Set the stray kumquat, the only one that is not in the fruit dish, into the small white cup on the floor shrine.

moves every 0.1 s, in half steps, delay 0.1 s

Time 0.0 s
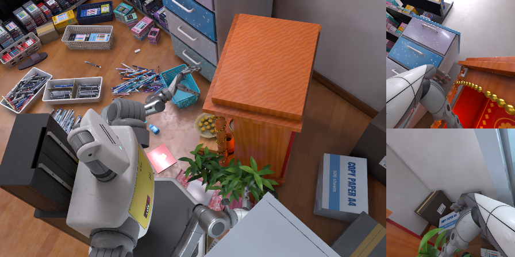C561 R529834354542539582585514450103t509490633i525612635m507613635r489613631e429850274 L472846503597523501492540409104t509510633i525388635m507387635r489387631e355822430

R502502501 L502502501
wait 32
Li499500500m500502500
Li497500500m499521498r499511501
Li494500500m498547484r499545493
Li493500500m500558458r500563468
Lm501541454r501554444
Li497500500m502517467r502524450
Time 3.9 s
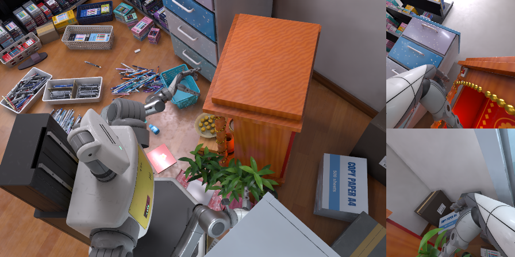C561 R529834354542539582585514450103t509490633i525612635m507613635r489613631e429850274 L472846503597523501492540409075t509510633i517388635m506449597r488452600e355822430

Lm501504487r501505473
Lm500501493r500500492
Lm500500495r500500497
hold
Lt500497500i500505501
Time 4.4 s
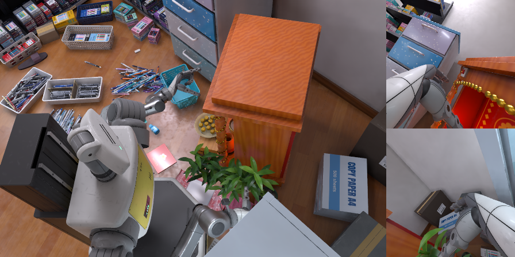C561 R529834354542539582585514450103t509490633i525612635m507613635r489613631e429850274 L472846503597523501492540409074t509510633i516388634m507453580r489457571e355822430

R505496502e504498495 L502506510495504502500t501494501i500508501
R511486505503502499500e518496493 L506512522489508506500t501491501i500510501
R517474505503504499500e533494489 L510518533482514512500t502490500i500510500
R522464505503504497500e548490486 L513520541476518516500t502490500i500510500
R523458508505504498500e553486484 L515520546473520517500t502490500i500510500
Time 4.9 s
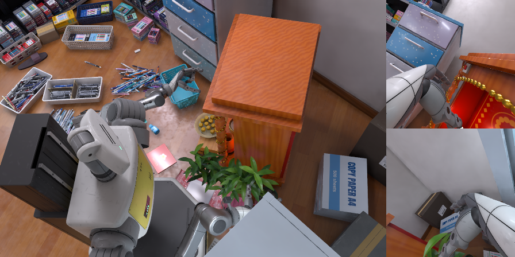C561 R532828355544537582584514448103t509490633i525612635m507613635r489613631e437849272 L474849508595529488480526406053t511497634i516403635m507453580r489457571e355817442

R523456508505506498500e548486495 L514522543472518518500t502490500i500510500
R521454507505506498500e544486500 L514524539472516523500t502489500i500511500
R521454507505504498500e548484495 L516524538474516524500t502490500i500511500e524412600
R521454507505504498500e546484499 L515524535477514527500t502490500i500511500e532408597
R503504499500500500500 L500500496503498497500t501492500i500505500e488514477
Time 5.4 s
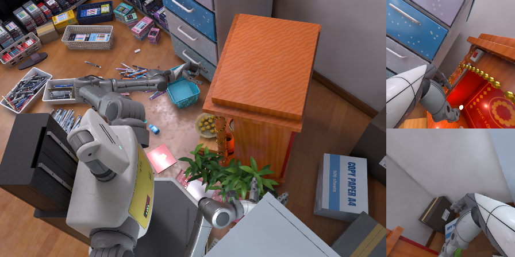C561 R536819357548533581583515446103t509490633i525612635m507613635r489613631e447846272 L478855518584541465463497407029t513482634i516419636m507453580r489457571e362793472

Lt501493500i500504500e469554436
Lt499500500i500505499m500500499r500500499
Lt499500500i500507499m500500497r500500497
L502504501t499500499m500500496
R502502501 Lt500498500r500500497
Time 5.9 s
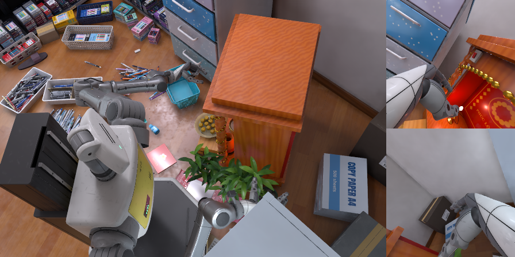C561 R536819357548533582583515446103t509490633i525612635m507613635r489613631e447846272 L477854516588537470466504406021t514477634i517427635m507453577r489457569e359800465

Re484506511 Lt500498500m500500497r500499498
Re479510519 Lt500498500r500499498
Re476510520 Lt500498500r500499498
Lm500500499
hold
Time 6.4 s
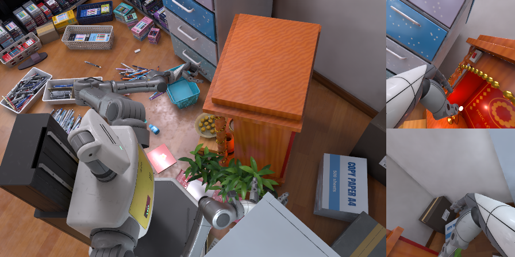C561 R536819357547533582583515446103t509490633i525612635m507613635r489613631e444848276 L477854515588537470466505406017t514474634i517429635m507453574r489455565e359799465

R502504501 Lt500499500
hold
Lt500501500i500495501m500500507r500501506
hold
Lm500500505
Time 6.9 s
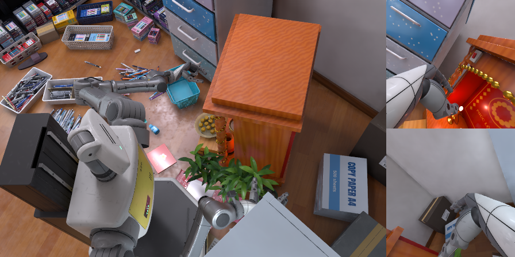C561 R536819357548533582583515446103t509490633i525612635m507613635r489613631e444848276 L477854516588537470466505406019t514475634i517425635m507453579r489456570e359799465

hold
hold
hold
hold
hold
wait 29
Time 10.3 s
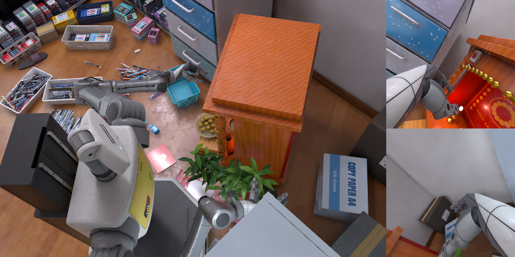C561 R536819357548533582583515446103t509490633i525612635m507613635r489613631e444848276 L477854516588537470466505406020t514475634i517424636m507453580r489456571e359799465

hold
hold
hold
hold
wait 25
R495500502503500499500e494500489 L506506507495502507500
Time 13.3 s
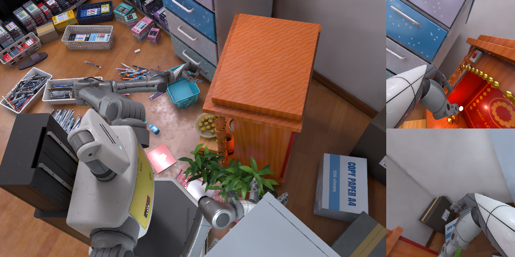C561 R536819357548533582583515446103t509490633i525612635m507613635r489613631e444848276 L477854516588537470466505406020t514475634i517424636m507453580r489456571e359799465

R485498504506498496500e492500479 L511512514490506513500e511478525
R476496505510496493500e485500469 L518516519485510520500e525444561
R472496505512496492500e472504475 L521520522482514527500e544412585
R466496503514496493500e455508482 L521522522482514531500e554406585
R463494499514494493500e444510488 L521524518484512532500e567408575
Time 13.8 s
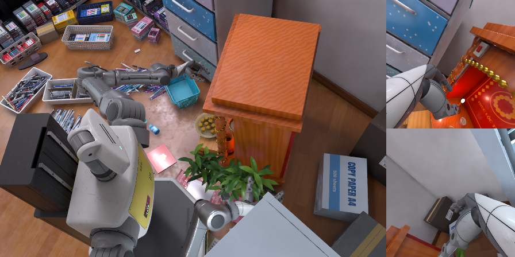C561 R530817357547524585585515449103t509490633i525612635m507613635r489613631e438848271 L480857519578547458459487410020t514475634i517424636m507453580r489456571e370783482

R462492496515494491500e432512496 L521524511485508533500
R461494494515494491500 L521526507488506536500e553454539
R458496490515494491500 L521528498493508536500e521512507
R457496488512494492500 L522528490495508535500e509538495
R456496485510494491500 L520530480499506537500e510542493
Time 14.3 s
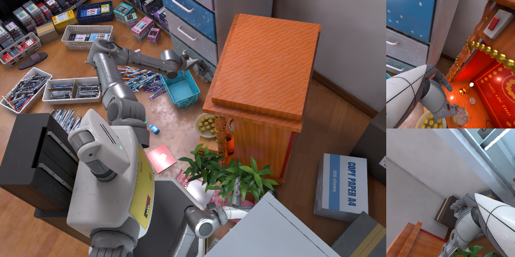C561 R519814356544509589588514455103t509490633i525612635m507613635r489613631e422850268 L485864519556563446460464416020t514475634i517424636m507453580r489456571e383777491

R458500481510494493500 L522534470507506538500
R459502480510494493500 L520540454516508533500
R461502479510492493500 L518544438521510527500
R460502476507492494500 L515546426527514514500
R461504474504492495500 L511546420531516505500
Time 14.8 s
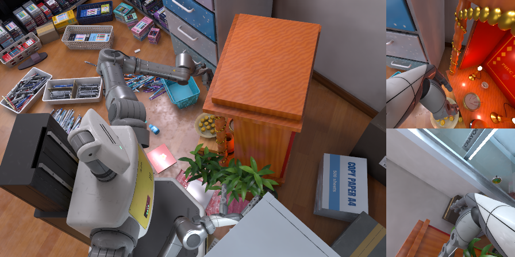C561 R507813350539498592592512462103t509490633i525612635m507613635r489613631e405848261 L489875507531582453465464414020t514475634i517423636m507453580r489456571e385792487

R464506473503492497500 L506542422530518496500
R466508472503492497500e449476458 L504538427528520491500
R465508471502492496500e449472456 L502536431528522486500
R466508472501492498500 L500534436524522484500
R474506475501494498500 L498528451517518486500
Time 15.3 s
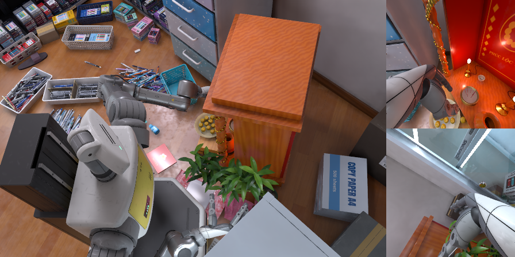C561 R496814342532495595595510469103t509490633i525612635m507613635r489613631e393842250 L490885488530591472448491415020t514475634i517423636m507453580r489456571e377813469

R484506482500496500500 L498520469511512490500
R492504492 L498512486507506494500
R500502500500498500500
hold
hold
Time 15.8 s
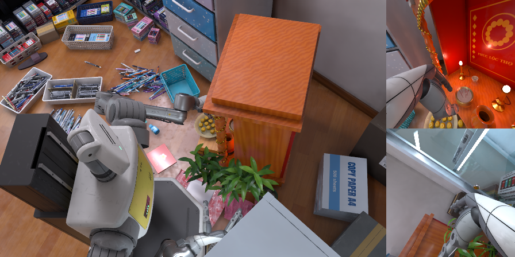C561 R492815339529495596595509472103t509490633i525612635m507613635r489613631e391840246 L489888482534591478442502419020t514475634i517423636m507453580r489456571e375818462

hold
hold
R502504501 L502506501
R504504502
hold
hold
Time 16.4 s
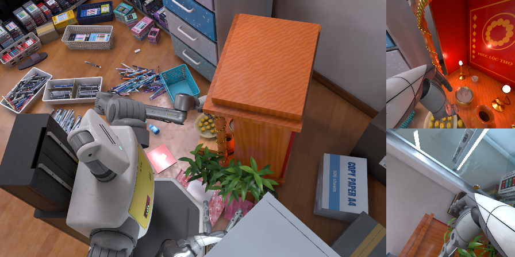C561 R493815339529495596595509472103t509490633i525612635m507613635r489613631e391840247 L489888482534591477442501419020t514475634i517423636m507453580r489456571e375818462

hold
hold
hold
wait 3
R502508501e488504501 L502510501
R502518501e488514501 L502520501e496508505
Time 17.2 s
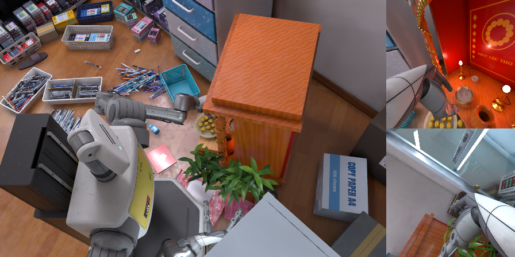C561 R493815339529495596596509472103t509490633i525612635m507613635r489613631e391841247 L489888482534591477442502419020t514475634i517423636m507453580r489456571e375819462

R501526503e492524499 L500530500e494518504
R501536503e492532499 L499538502e494530499
R502546501e488538501 L499546502e493540495
R502554501e482540505 L502554501e497546492
R502552501e484538506 L502554501e497546492
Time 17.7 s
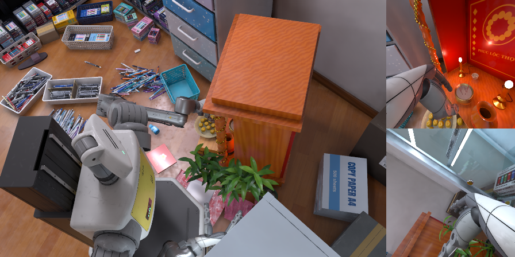C561 R493825339529495596596509472103t509490633i525612635m507613635r489613631e389850247 L489898482534591477442501419020t514475634i517423636m507453580r489456571e375828462

R502546501e488538501 L501548503e495540496
R501542503e492538499 L502542501e495538498
R501538503e495538498 L500540500e494536499
R502540501e494538499 L500542500e495538498
R502542501e491538500 L502544501e495540498
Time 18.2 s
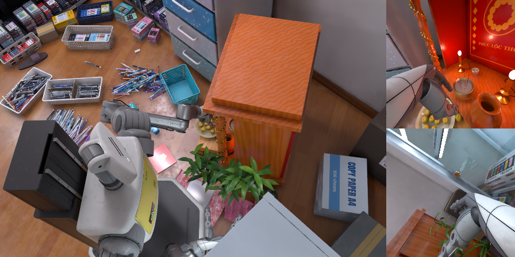C561 R493837339529495596595509472103t509490633i525612635m507613635r489613631e389861248 L489910482534591477442501419020t514475634i517423636m507453580r489456571e375840462

R502542501e494538499 L502542501e495538498
R501542503e494538499 L500542500e495538498
R501542503e491538500 L499544502e495538498
R502540501e494538499 L499542502e495538498
R502538501e495538498 L502540501e494538499
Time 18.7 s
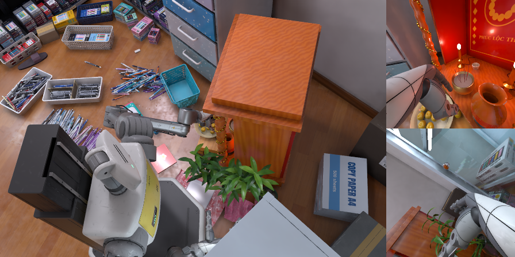C561 R493848339529495596595509472103t509490633i525612635m507613635r489613631e389873248 L489921482534591477442501419020t514475634i517423636m507453580r489456571e375851462

R502542501e492538499 L502544501e496540498
R502542501e492538499 L500544500e496538498
R502542501e491538500 L500544500e495538498
R499542502e491538500 L500542500e496538498
R499542502e494538499 L502542501e496538498
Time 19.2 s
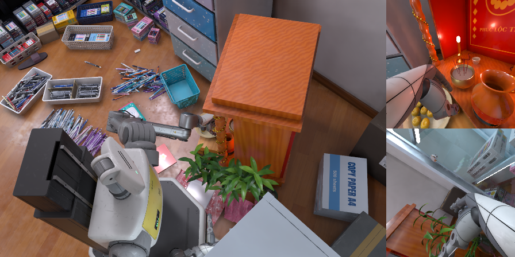C561 R493859339529495596595509472103t509490633i525612635m507613635r489613631e389884248 L489932482534591477442501419020t514475634i517423636m507453580r489456571e375862462

R502538501e497538497 L502538501e496536500
R502528501e503538493 L500530500e493530506
R502518501e502526495 L500520500e492518503
Re497508497 Le496506500
hold
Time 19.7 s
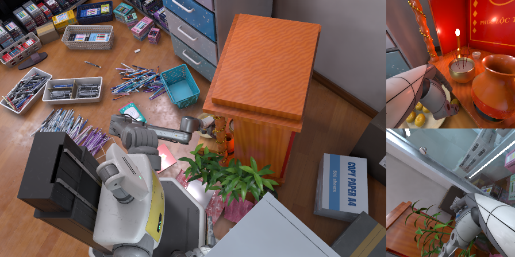C561 R493866339529495596595509472103t509490633i525612635m507613635r489613631e391892247 L490939482534591477442502419020t514475634i517423636m507453580r489456571e375869463

hold
hold
hold
hold
hold
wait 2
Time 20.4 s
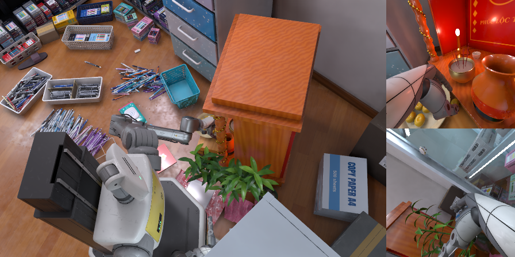C561 R493866339529495596595509472103t509490633i525612635m507613635r489613631e390891247 L490939482534591477442501419020t514475634i517423636m507453580r489456571e375869463

L500512504499508502500
L502524505499518502500
L504530506499522502500
L504532506499524502500
L502532505499520502500
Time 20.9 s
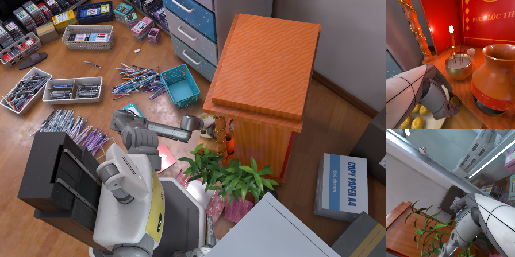C561 R493866339529495596595509472103t509490633i525612635m507613635r489613631e390891247 L490945483529592472430500429020t514475634i517423636m507453580r489456571e379865469

L499530502500512500500
L497524497500506500500
L494518493
L493518490
L493522490i499502500
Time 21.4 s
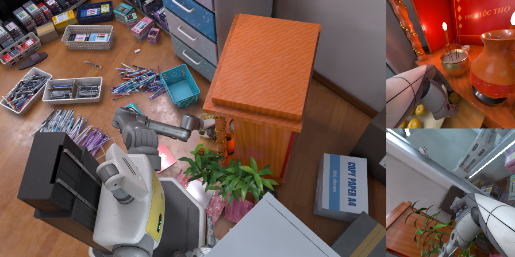C561 R493866339529495596596509472103t509490633i525612635m507613635r489613631e390891247 L489948482528592471426502433021t514475634i517421635m507453580r489456571e379865469

L492526488
L491530485
L489532484i500506500
L490536483i500508500
L492536483i500511499
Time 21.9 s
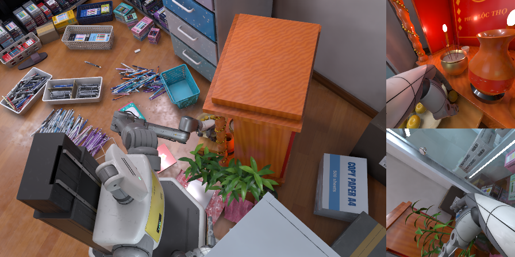C561 R493866339529495596596509472103t509490633i525612635m507613635r489613631e390891247 L488949481530592473426505433024t514475634i516416636m507453580r489456571e377868466

L492538483i501513499
Li501516499
L495538487493502510500i501518498
Li502520498
Li502522497
Li502523497
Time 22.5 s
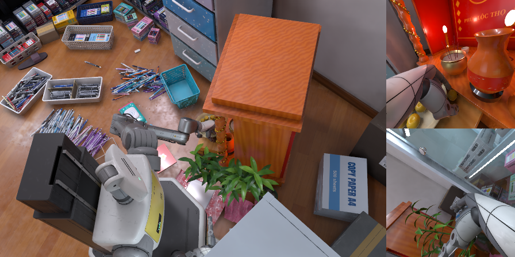C561 R493866339529495596595509472103t509490633i525612635m507613635r489613631e391891247 L488949481531592474426506433025t514475634i515415636m507453580r489456571e377869464

Li502525497
Li503525496
Li500496501
Lt500500501i499487503
L503500503i498486503
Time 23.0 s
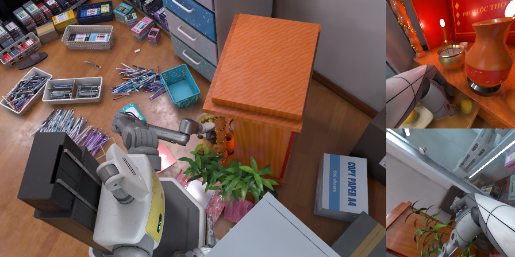C561 R493866339529495596595509472103t509490633i525612635m507613635r489613631e391891247 L487953479527592471425501433015t515474634i517432635m507453580r489456571e378868466

L508490512i499492501
L510482517
L510482517
L506486511500494500500
L503490503500486500500
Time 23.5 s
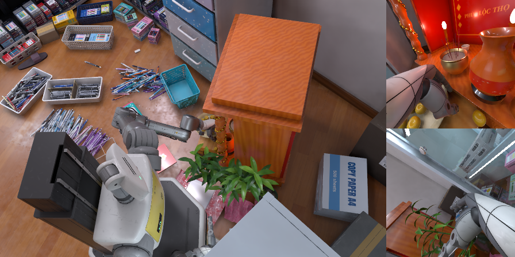C561 R493866339529495596595509472103t509490633i525612635m507613635r489613631e390891247 L489948482527592471427500432020t514475635i516424636m507453580r489456571e379865470

L499496497500486500500
L499502497500488500500
L499506497
hold
hold
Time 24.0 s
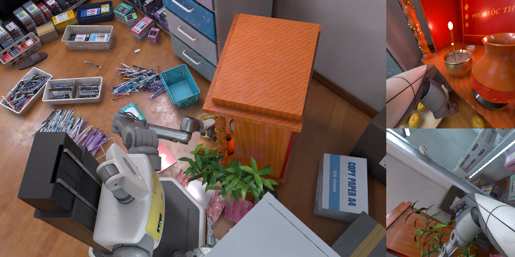C561 R493866339529495596595509472103t509490633i525612635m507613635r489613631e390891247 L489947482529592474433500426020t514475635i516424636m507453580r489456571e377869465

hold
hold
hold
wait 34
L500496500501504498500
L498488499503510497500t500503500i500497500
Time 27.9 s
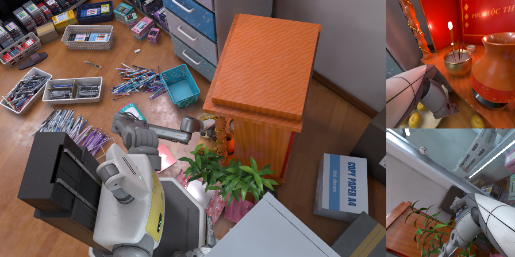C561 R493866339529495596595509472103t509490633i525612635m507613635r489613631e390891247 L489947482530592474432501427020t514475635i516424636m507453580r489456571e377868465

L496482498507516494500i500496500
L495480496510520491500i500497500
L493480495513526490500
L492484492516530488500
L491488492516530488500
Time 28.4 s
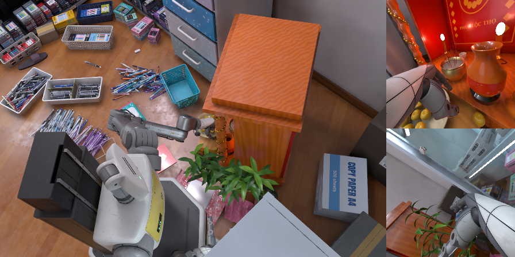C561 R493866339529495596595509472103t509490633i525612635m507613635r489613631e390891247 L487941481532592478419515444024t514478634i516420636m507453580r489456571e373864466

L490492489516530488500
L488496488518530488500
L487498490518530488500
L490498489517532490500
L490502489517532490500
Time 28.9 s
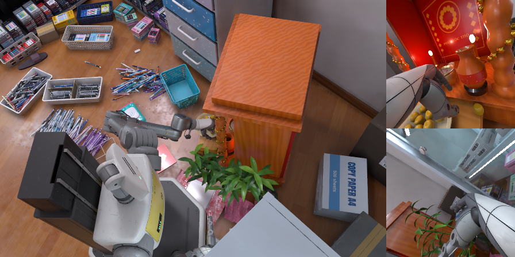C561 R493866339529495596595509472103t509490633i525612635m507613635r489613631e390891247 L484939478536592484409531473024t514478634i516420636m507453580r489456571e369862465

L490502489517532490500
L490502489519530491500
L490504489518530493500
L491504490518532493500
L491504492518532493500
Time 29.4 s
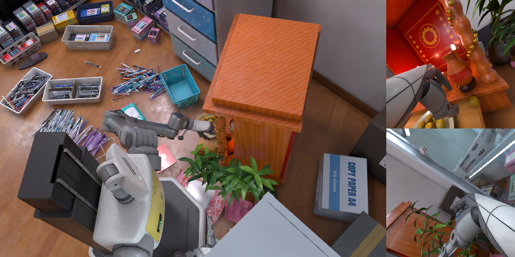C561 R493866339529495596595509472103t509490633i525612635m507613635r489613631e390891247 L482939475540591490409541508024t514478634i516420636m507453580r489456571e369861465

L491504490518532493500
L491504490518532495500
L493504490518532495500
L494504493517532496500e507490514
L494504493517532496500e509490515
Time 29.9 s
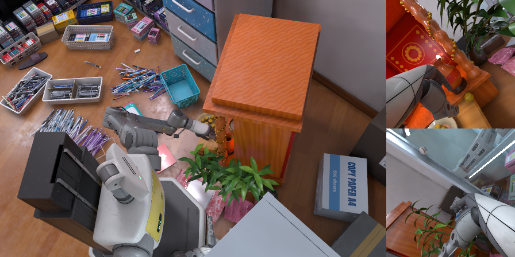C561 R493866339529495596595509472103t509490633i525612635m507613635r489613631e390891247 L479939472543590494419541542024t514478634i516420636m507453580r489456571e371859469

L494504493517532496500e509486519
L495504491517532496500e512482523
L497502492517532496500
L496502494517534496500
L496504494517532496500
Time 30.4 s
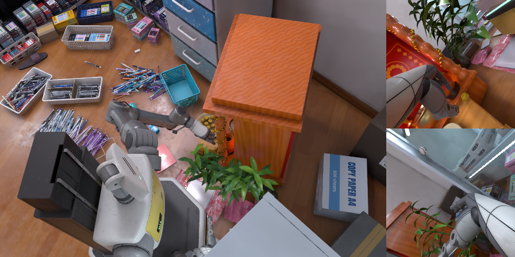C561 R493866339529495596595509472103t509490633i525612635m507613635r489613631e390891247 L478939470545589496439534571024t514478634i516420636m507453580r489456571e375855475

L498504495519532497500
L498502495518534499500
L500502496516534498500
L499502497516532498500
L499502497516532498500
